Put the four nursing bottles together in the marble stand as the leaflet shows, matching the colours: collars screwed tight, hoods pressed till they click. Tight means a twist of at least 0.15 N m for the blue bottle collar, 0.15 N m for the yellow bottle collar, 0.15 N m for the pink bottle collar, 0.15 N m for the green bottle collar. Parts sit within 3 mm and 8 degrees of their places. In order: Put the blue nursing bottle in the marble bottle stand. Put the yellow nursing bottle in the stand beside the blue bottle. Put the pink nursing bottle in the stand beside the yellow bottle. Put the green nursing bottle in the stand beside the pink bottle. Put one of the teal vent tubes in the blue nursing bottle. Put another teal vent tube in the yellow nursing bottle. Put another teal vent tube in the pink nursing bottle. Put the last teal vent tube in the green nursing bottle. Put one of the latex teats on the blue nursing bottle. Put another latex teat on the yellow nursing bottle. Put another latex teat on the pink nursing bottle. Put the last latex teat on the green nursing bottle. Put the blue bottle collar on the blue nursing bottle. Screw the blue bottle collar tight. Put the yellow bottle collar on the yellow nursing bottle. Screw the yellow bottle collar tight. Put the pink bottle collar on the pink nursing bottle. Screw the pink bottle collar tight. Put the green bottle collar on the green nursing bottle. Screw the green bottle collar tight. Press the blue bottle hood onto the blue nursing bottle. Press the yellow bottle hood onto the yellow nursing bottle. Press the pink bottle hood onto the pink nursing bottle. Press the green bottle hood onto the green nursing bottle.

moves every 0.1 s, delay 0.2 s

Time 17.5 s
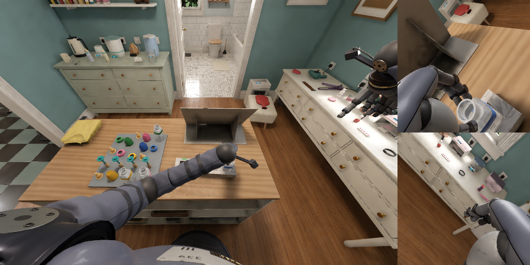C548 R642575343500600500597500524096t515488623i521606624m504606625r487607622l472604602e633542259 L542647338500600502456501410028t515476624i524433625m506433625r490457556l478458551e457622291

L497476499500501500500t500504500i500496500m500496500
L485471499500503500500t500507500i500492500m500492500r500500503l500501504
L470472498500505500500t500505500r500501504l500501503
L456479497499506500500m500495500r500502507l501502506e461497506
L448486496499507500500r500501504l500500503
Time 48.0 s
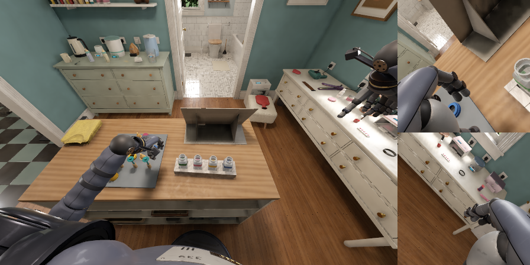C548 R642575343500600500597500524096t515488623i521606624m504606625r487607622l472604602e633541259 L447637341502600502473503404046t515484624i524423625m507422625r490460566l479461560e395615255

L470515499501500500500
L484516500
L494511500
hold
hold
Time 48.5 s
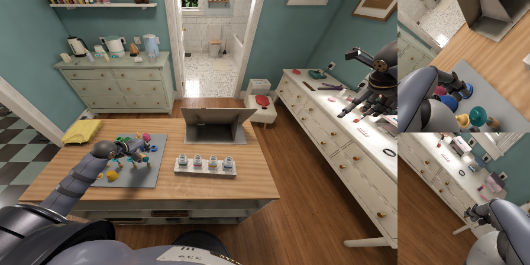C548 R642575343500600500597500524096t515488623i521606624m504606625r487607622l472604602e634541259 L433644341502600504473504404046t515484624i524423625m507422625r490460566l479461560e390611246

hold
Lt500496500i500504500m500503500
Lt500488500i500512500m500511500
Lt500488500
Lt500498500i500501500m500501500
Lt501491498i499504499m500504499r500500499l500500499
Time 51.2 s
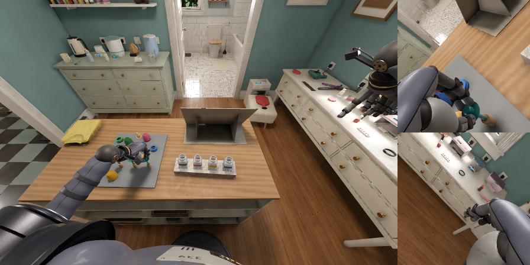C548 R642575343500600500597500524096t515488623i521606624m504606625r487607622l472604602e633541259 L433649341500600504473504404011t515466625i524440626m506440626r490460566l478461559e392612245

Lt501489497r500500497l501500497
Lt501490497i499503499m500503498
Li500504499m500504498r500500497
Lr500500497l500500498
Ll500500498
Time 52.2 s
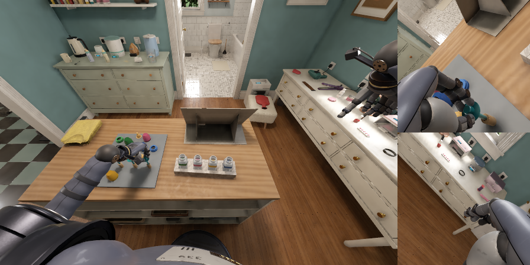C548 R642575343500600500597500524096t515488623i521606624m504606625r487607622l472604602e633541259 L433647341500600504473504404009t514465624i524441626m506442625r490460560l479460554e391611245

L506463500500502500500e494494515
L517457500500503500500i499504498r499499499
L533457499499504500500
L549464498499505500500
L559473498500506500500
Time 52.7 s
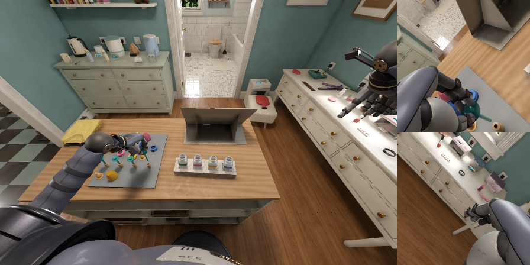C548 R642575343500600500597500523096t515488623i521606624m504606625r487607622l472604602e634541259 L437630341501600504471504404007t515464624i524442625m506442625r490459558l479459553e388608252

L564481498500506499500
L566486498500506499500e544516549
L567490498500506500500e552516546
L568492497500506500500
L567494497500505499500
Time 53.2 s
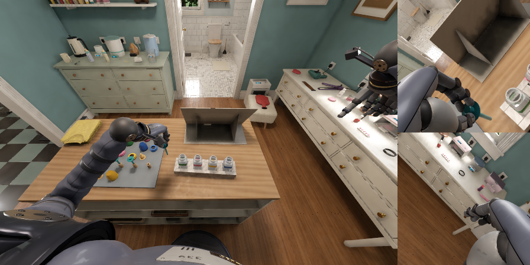C548 R642575343500600500597500523096t515488623i521606624m504606625r487607622l472604602e633541259 L467617340501600503462503408007t515464624i524442625m506442625r490459558l479459553e401612278

L567495498500505499500
L567497498500506500500
L568498497500506500500
L567499497500506499500
L565502497500506499500e540485521
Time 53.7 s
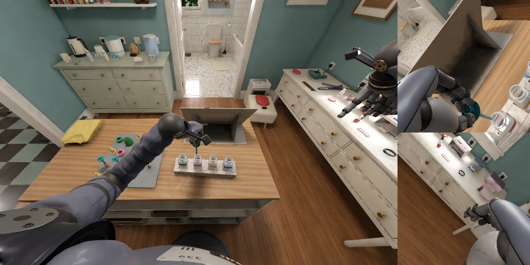C548 R642575343500600500597500523096t515488623i521606624m504606625r487607622l472604602e633541259 L504614339501600503452503412007t515464624i524442625m506442625r490459558l479459553e431616297

L562505497500505499500e526473529
L549510499501504499500e518475524
L533514500500503499500e513490509
L517513500500502499500
L506506499
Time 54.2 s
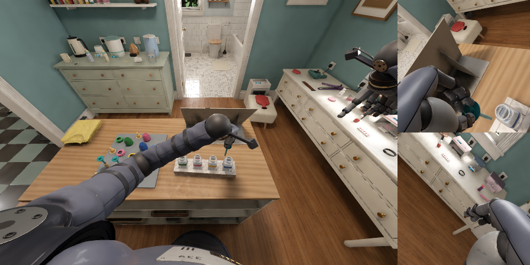C548 R642576343500600500597500523096t515488623i521606624m504606625r487607622l472604602e633541259 L537616338501600503444503417007t515464624i524442625m506442625r490459558l479459553e452607309

Lt502493498i498505499m500502500r500499499
hold
hold
hold
L499510501498500499500
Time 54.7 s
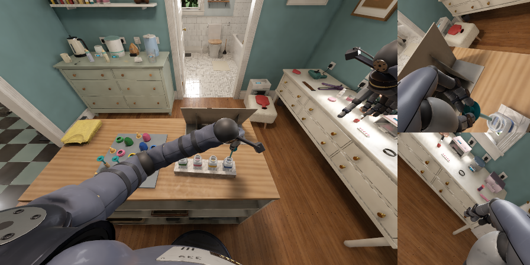C548 R642575343500600500597500524096t515488623i521606624m504606625r487607622l472604602e633541259 L542619337501600503442504418007t515464624i524441625m506442625r490458558l479459553e454607309

L498521501496500499500
L498529501497500500500
L499533500
L500533500
L500530500
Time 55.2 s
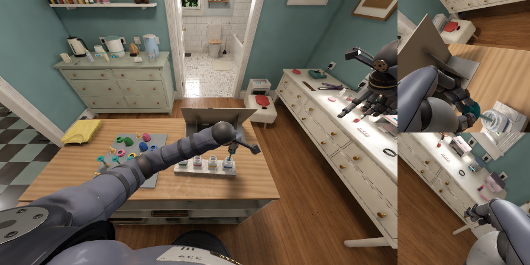C548 R642575343500600500597500524096t515488623i521606624m504606625r487607622l472604602e633541259 L541627338502600500442501418007t515464624i523441626m506443625r490458557l479459553e452610307

L500522500
L499515500
L499510500
L500509500
hold
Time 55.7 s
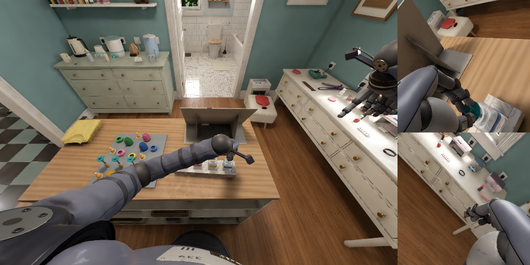C548 R642575343500600500597500524096t515488623i521606624m504606625r487607622l472604602e633541259 L541641338502600500442501418007t515464624i523441626m506443625r490458557l479459553e449615302

hold
L500501500
hold
Lt500495498i499504498m500501499
Lt500498500i500501500
L500500500t500501500i500499500m500499500
Lt500502500i500498500m500498500
L500497500t500504500i500497500m500496500
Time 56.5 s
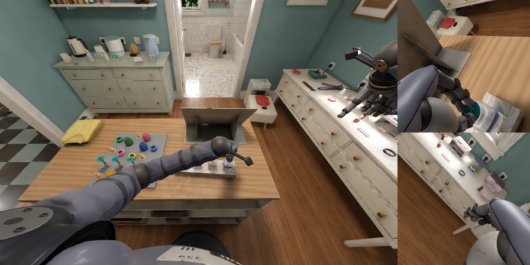C548 R642575343500600500597500524096t515488623i521606624m504606625r487607622l472604602e633541259 L541643338502600500442501418008t515464624i523441625m506443625r490458557l479459553e449615301

L498487501500502500500t500504500i500496500m500495500
L494476502500504500500t500505500i500495500m500494500r500501504l500502502e494490511
L479473505500507500500i500497500l501502503e479487512
L462475507500510500500m500498500l500501505e462487509
L446482510500512500500r500500502l500500504e445487503
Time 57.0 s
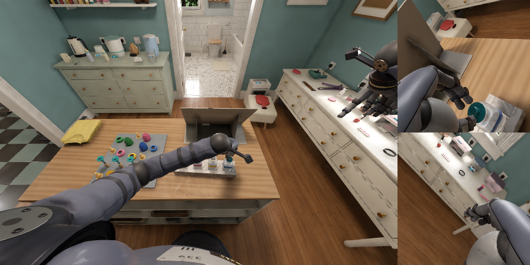C548 R642575343500600500597500523096t515488623i521606624m504606625r487607622l472604602e633541259 L540637338502600500440501420018t515469624i524436626m506437625r490458558l479459553e448613304

L436490510500514500500r500500502
L432496509500515499500r500500502l500500502
L432500507500515499500r500500502
L433502506500515500500r500500502
L433504505500515500500r500500502l501500501
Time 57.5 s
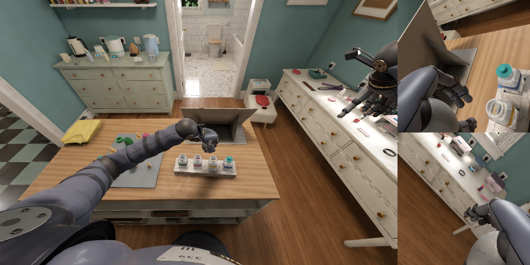C548 R642576343500600499597500524096t515488623i521606624m504606625r487607622l472604602e634541259 L512630343502600500424502436021t515471624i524435626m506435625r490459563l478461558e420606303

L433505504500515500500
L432506503500515500500r500501501
L432507502500514500500r500501501
L433508501500514500500
L434508499500515500500
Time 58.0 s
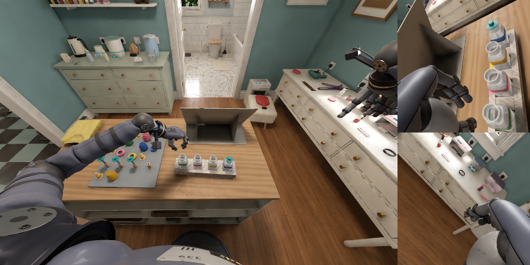C548 R642576343500600500597500524096t515488623i521606624m504606625r487607622l472604602e633541259 L476632345503600500409502459021t515471624i524435626m506435625r490459565l479461560e389590289

L434509498500516500500
L434510497500515500500
L434510496500515500500
L437511494500515500500
L444513493500513500500
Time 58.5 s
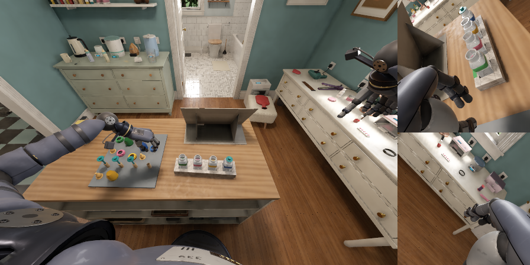C548 R642576343500600500597500524096t515488623i521606624m504606625r487607622l472604602e633541259 L440636345503600500401503485021t515471624i524435626m506435625r490460566l479461560e376576277

L459516494500510500500
L475516495500508501500
L489510497
hold
hold
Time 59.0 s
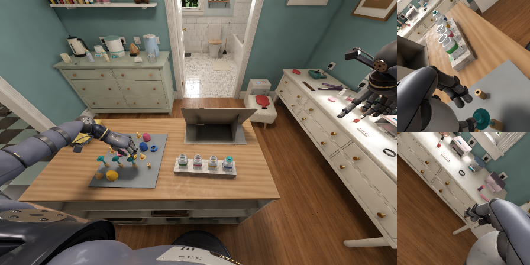C548 R642575343500600500597500524096t515488623i521606624m504606625r487607622l472604602e634541259 L414643342504600500400504506021t515471624i524435626m506435625r490460566l479461560e374574273

hold
L500506500
L500512500
L500513500499501499500
L500510500
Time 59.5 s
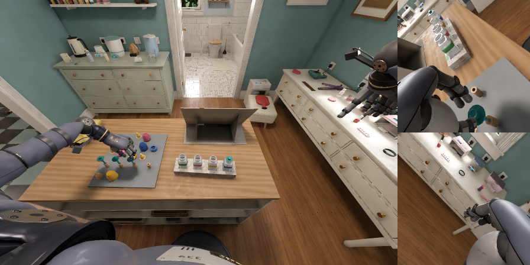C548 R642576343500600500597500523096t515488623i521606624m504606625r487607622l472604602e633541259 L413645341503600500400503507021t515471624i524435626m506435625r490460566l479461560e374575274

L501505500500500500500
hold
hold
hold
Lt500496500i500505500m500504500
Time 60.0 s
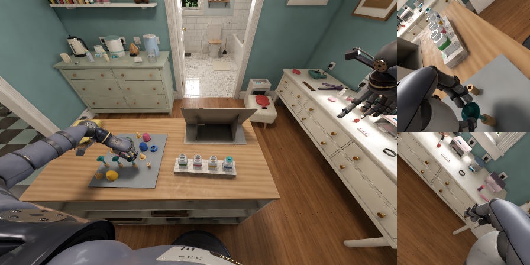C548 R642576343500600500597500524096t515488623i521606624m504606625r487607622l472604602e633541259 L413649341504600499400504507021t515471624i524435626m506435625r490460566l479461560e375578274

Lt500495500i500506500m500505500
Li500506500
Lt500496500i500506500m500505500
Lt500501500i500501499m500505500
Lm500505500
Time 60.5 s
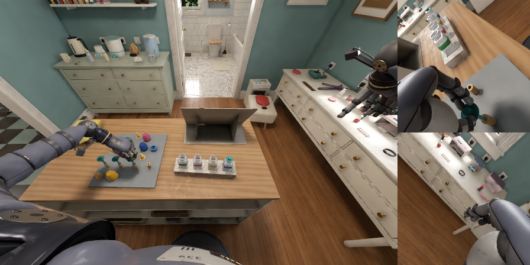C548 R642576343500600500597500524096t515488623i521606624m504606625r487607622l472604602e633541259 L413649341504600499400504507014t515468625i524439626m506439625r490460566l479461560e375578274

Lt501495499i499505499m500501500
Lt501489498i499506499m500501499r500500498l500500498
Lt501490498r500500497
L499499500t500494498l500500497
L500489500m499504498r500500497
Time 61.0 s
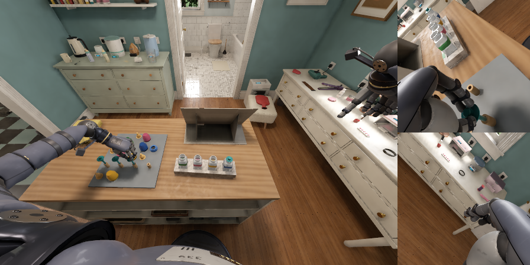C548 R642576343500600500597500524096t515488623i521606624m504606625r487607622l472604602e633541259 L413649341504600499400504507010t515468625i523444625m507442626r490460566l479461559e375578274

L501478500l501500498
L501470500t501494499r500499498l500499498
L503466500500499500500t501493499m500503499r500499498
L512460502500498500500l500499498
L525456504500497500500t501493498r500499498
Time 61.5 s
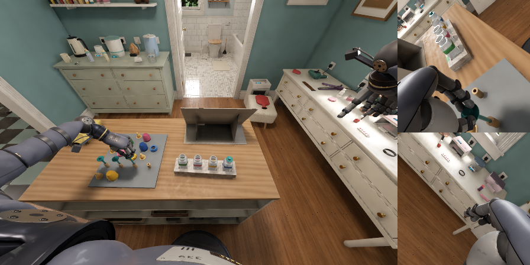C548 R642576343500600499597500523096t515488623i521606624m504606625r487607622l472604602e633541259 L413641341503600499400503507009t514468624i523445625m506442625r490460562l479460556e374573273

L541460506500496500500
L555468506500495500500t500493498i500503499m500504498e507508514
L563477505500495499500
L566484504500495499500
L567489502500496499500t500493498l500500499
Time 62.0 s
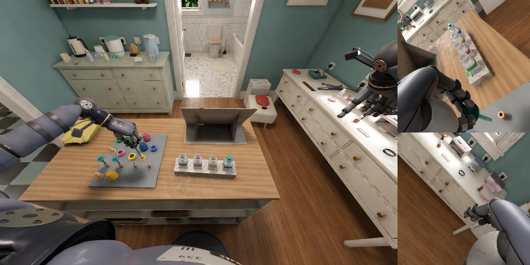C548 R642575343500600500597500523096t515488623i521606624m504606625r487607622l472604602e633541259 L433620344503600500400503500008t515466624i524445625m506442625r490459559l479459554e375572278

L567491501500496500500r500499499
L567493499500495500500t501492498
L568495498500495499500
L568496497500495499500i499503499r499500499l500499499
L568497496500495499500
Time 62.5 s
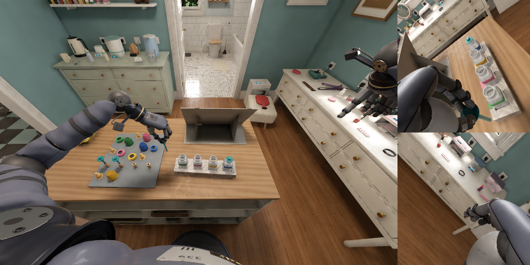C548 R642576343500600500597500523096t515488623i521606624m504606625r487607622l472604602e634541259 L466615345503600500400503493008t515466624i524445625m506442625r490458558l478459553e387583291

L567499494501495499500
L566501492501496500500
L563504491500496500500
L558507491500496499500
L542512492501497499500
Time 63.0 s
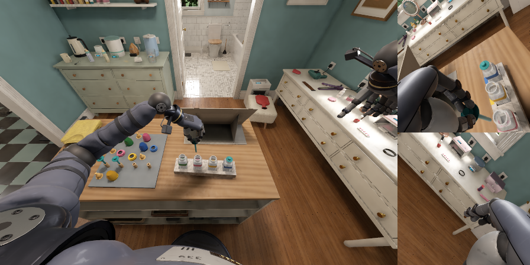C548 R642576343500600500597500523096t515488623i521606624m504606625r487607622l472604602e633541259 L502614342503600500401503485007t515466624i524445625m506442625r490458558l478458552e410593308

L524515495501498500500
L510510497
L502504499500499499500
hold
hold
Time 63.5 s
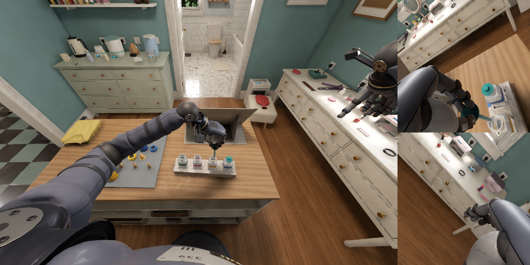C548 R642576343500600500597500524096t515488623i521606624m504606625r487607622l472604602e633541259 L522619339503600501402503480007t515466624i524445625m506442625r490458558l478458552e425598312

L499509499499500502500
L499520498499500504500e501501500
L499529499499500504500
L499533500
L500534499
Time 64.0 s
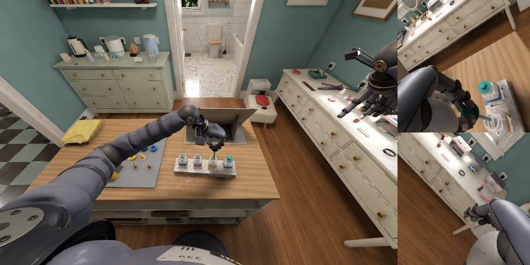C548 R642576343500600500597500524096t515488623i521606624m504606625r487607622l472604602e633541259 L522623339501600499402501479007t515466624i524445625m506442625r490458558l478458552e425598312

L500530499
L500522500
L500515500
L500511500t499493498
L500509500
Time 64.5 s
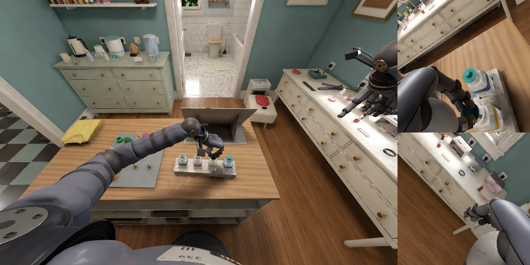C548 R642575343500600500597500523096t515488623i521606624m504606625r487607622l472604602e633541259 L522639339499600499402499479007t515466624i524445625m506442625r490458558l478458552e425603308

hold
hold
hold
Lt500496499i500501500m500502499
Lt501500500i500499500m500501500
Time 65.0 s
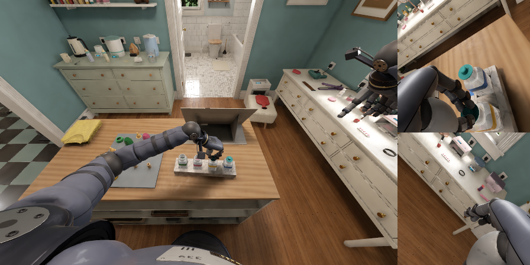C548 R642575343500600500597500524096t515488623i521606624m504606625r487607622l472604602e633541259 L522643339499600499402499479007t514466624i523446625m506442625r490458558l478458552e425605307

Lt500502500i500498500m500499500
L500498500t500503500i500497500m500497500
L500489500t500504500i500496500m500496500
L500479500t500504500i500493500m500494500r500500502l500500501
L500476500501500499500i500493500m500496500r500500503l500501504
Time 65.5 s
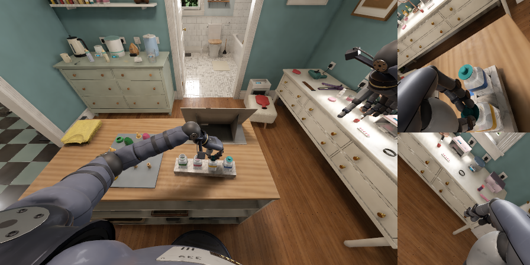C548 R642575343500600500597500524096t515488623i521606624m504606625r487607622l472604602e633541259 L522642339499600499402499479012t514468625i524443625m506440625r490458558l478458552e425604307

L500478500t501501500r500500504
L500487500r500500504l501502505
L500495500r500500502
Lr500500502l501501503
Lr500500502
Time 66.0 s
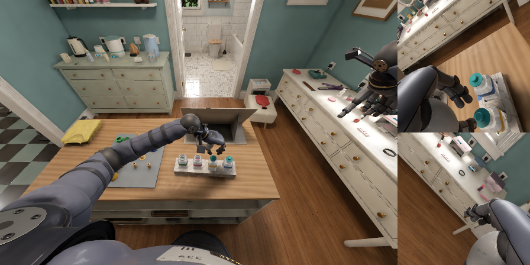C548 R642575343500600500597500524096t515488623i521606624m504606625r487607622l472604602e633541259 L522632339500600500402500479021t515472625i524436625m506435625r490458562l478460556e425601309

hold
Lr500501501e507513492
Lr500501501e515525484
Le520529480
Le522528479
Lr500501501e525527478
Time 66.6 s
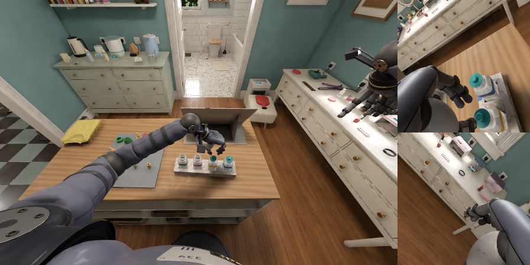C548 R642575343500600500597500524096t515488623i521606624m504606625r487607622l472604602e633541259 L522632339500600500402500479021t515472625i524436625m506435625r490459565l479461559e428607306

Le528524477
Le530521477
Le529517479
hold
L500500500
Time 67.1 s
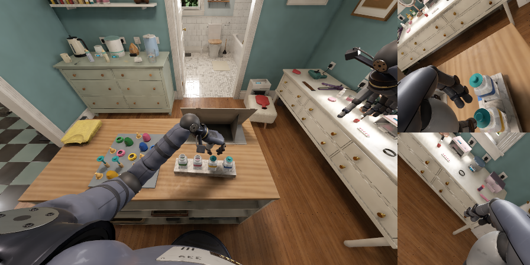C548 R642576343500600500597500524096t515488623i521606624m504606625r487607622l472604602e633541259 L522632339501600500402501479021t515472625i524436625m506435625r490460566l479461559e442620294

hold
hold
L492492504501496500500e492498504
L482486509501491500500e482494508
L466486515500486500500
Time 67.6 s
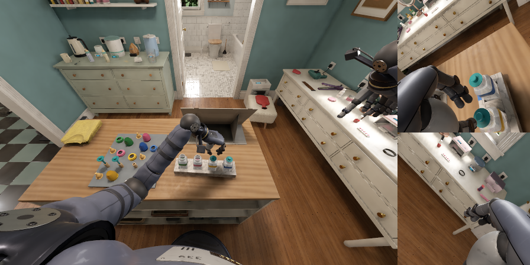C548 R642576343500600499597500524096t515488623i521606624m504606625r487607622l472604602e634541259 L522633339500600500402500479021t515472625i524436625m506435625r490460566l479461559e446622291

L452491519500481499500
L441497519500479499500
L437500517500478500500
L436503515500477500500
L436505512501477500500e468502475
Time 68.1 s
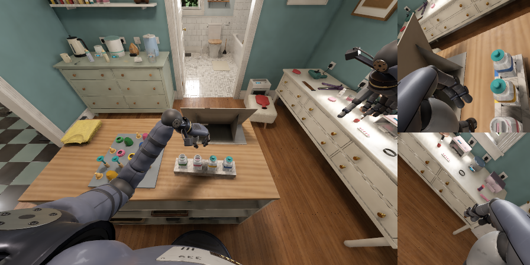C548 R642575343500600500597500524096t515488623i521606624m504606625r487607622l472604602e633541259 L502627347501600501412501453021t515472625i524435625m506435625r490460566l479461559e432621290

L435506509501478501500e471502472
L435506507500478501500
L435507504500477500500
L435508502501477500500
L435509499501478501500
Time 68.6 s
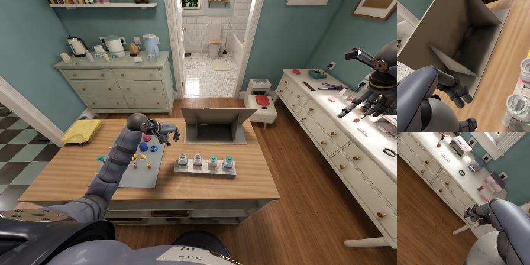C548 R642575343500600500597500524096t515488623i521606624m504606625r487607622l472604602e633541259 L463630353501600502442502418021t515472625i524435625m506435625r490460566l479461559e412622273

L435508497500478501500e486500469
L436509494500477500500
L436510492500477500500
L436511489500477501500
L437511487500478501500
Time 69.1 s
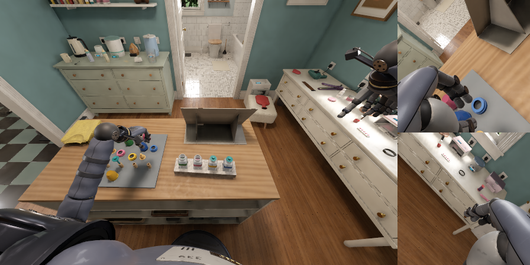C548 R642575343500600500597500524096t515488623i521606624m504606625r487607622l472604602e633541259 L432634352500600503477503403021t515472625i524435625m506435625r490460566l479461559e405622259

L442512484500479500500
L448513482501480500500
L462515485500484501500
L478515490500489501500
L490510495
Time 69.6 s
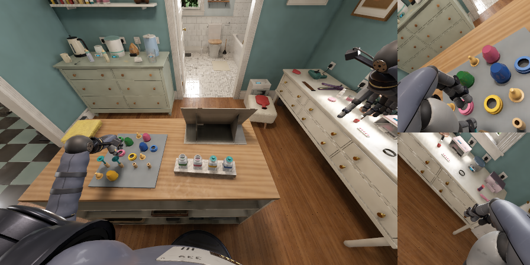C548 R642576343500600500597500524096t515488623i521606624m504606625r487607622l472604602e634541259 L399640344499600504517504402021t515472625i524435625m506435625r490460566l479461559e404622245

hold
L501501500500500500500
hold
hold
L500505500
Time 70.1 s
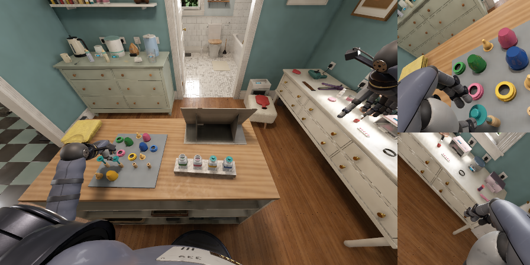C548 R642576343500600500597500524096t515488623i521606624m504606625r487607622l472604602e633541259 L393644342499600504527504404021t515472625i524435625m506435625r490460566l479461559e406623241

L500511500499500499500
L500512500
L500510500
L500506500
hold
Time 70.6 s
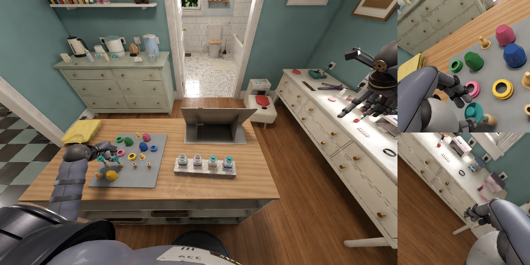C548 R642576343500600500597500524096t515488623i521606624m504606625r487607622l472604602e633541259 L393648342499600503527503404021t515472625i524435625m506435625r490460566l479461559e407623241

hold
Lt500495500i500503500m500504500
Lt500494500i500504500m500505500
Lt500494500m500505500
Lt500495500i500504500m500505500
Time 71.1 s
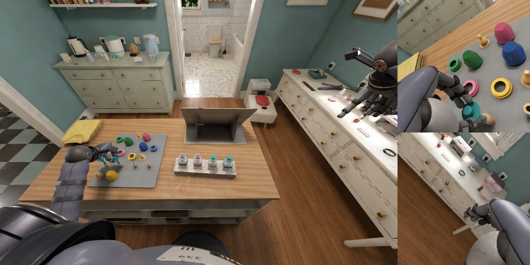C548 R642576343500600500597500524096t515488623i521606624m504606625r487607622l472604602e633541259 L393649342499600503527503404020t515471625i524436625m506436625r490460566l479461559e407624241

Lt500495500i500504500m500505500
Lt500499500i500504500m500505500
Lt500496499i499500500m500501500
Lt501491497i499501499m500502498r500500498l500500499
Lt501489496r500500497l501500497
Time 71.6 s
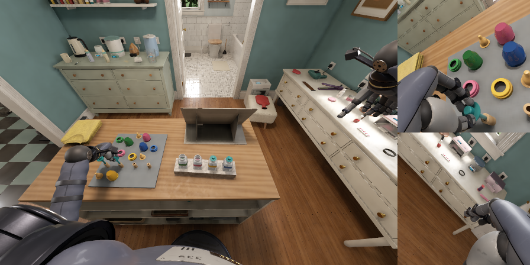C548 R642576343500600500597500524096t515488623i521606624m504606625r487607622l472604602e633541259 L393649342499600503527503404010t515466625i524441625m506442626r490460566l479461559e407624241

L500499500t501489497i500504499m500504498
L500489500t501491498r500500497
L500477500r500500497l501500498
L501470500501501500500l500500498
L503466501500503500500r500500497l500500498
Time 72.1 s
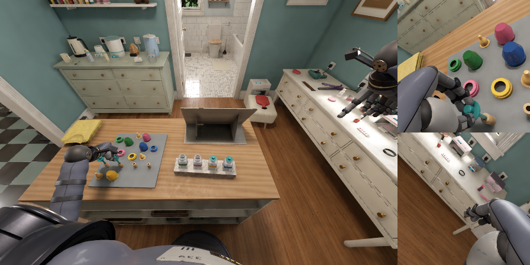C548 R642576343500600500597500524096t515488623i521606624m504606625r487607622l472604602e633541259 L393647342499600503527503404008t514464625i524440625m507442625r490460563l479461557e407623241

L512460505500508500500
L524456509500512500500r500499498l500499498
L541460512500515500500
L554469514499516500500e495493535
L562478513500517500500r500499499l500499499
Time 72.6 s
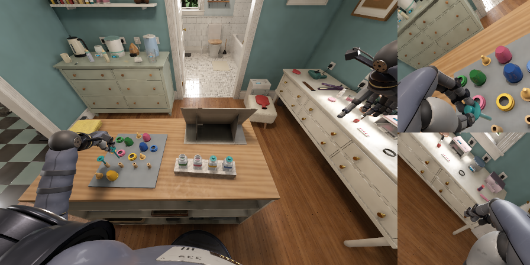C548 R642575343500600500597500524096t515488623i521606624m504606625r487607622l472604602e634541259 L401626344499600504514504401007t515464625i524441625m507443625r490460559l479460553e398618252

L566483510500517499500
L567488506500517499500
L567491504500517499500t502492498r500499499
L568494502500517499500
L569495500500516499500e526505532
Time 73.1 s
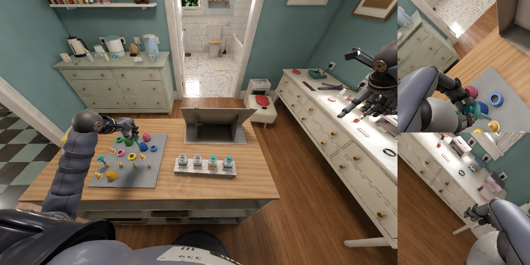C548 R642576343500600500597500523096t515488623i521606624m504606625r487607622l472604602e633541259 L431616349500600503485503401007t515464625i524441625m507443625r490459558l478459552e400616266

L569497497500516499500e531506530
L569498494500517499500e532505528
L568499490500517499500e534505525
L566501488500517499500e536505521
L562504485500516499500
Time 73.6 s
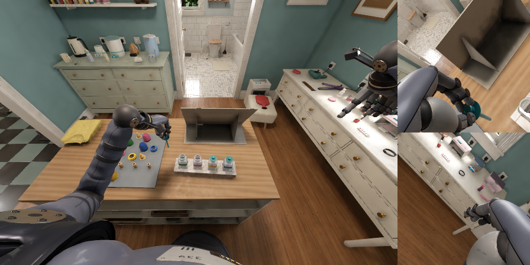C548 R642576343500600499597500523096t515488623i521606624m504606625r487607622l472604602e633541259 L468614349501600503456503410007t515463625i524441626m507443625r490458557l478459552e413618283

L557507484500515499500
L541511486500511499500t501492497i499505498
L525513490500508499500
L510510495
L502504498
